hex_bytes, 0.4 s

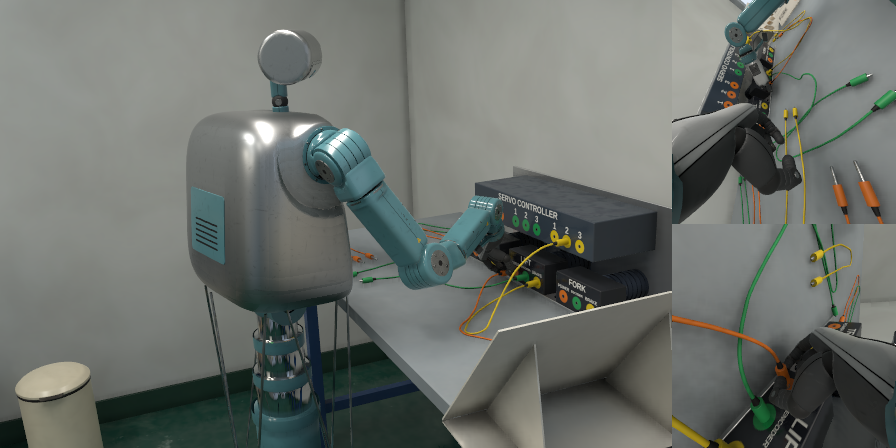R 409 626 1663, 61 79 -8, -32 34 88, 3, tips 18 33 107, 18 58 108, 7 45 63. L 87 542 1906, 16 97 20, -78 0 62, 12, tips 17 -28 106, 17 -66 108, 7 -44 74. Base. Camera 653, -2 26 96, 100 7 0

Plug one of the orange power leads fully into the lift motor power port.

7EC7FD80C7F27FC7ECFFD8027E580F803815816800800800800800800800800800E01800800800800800800800800800800800800
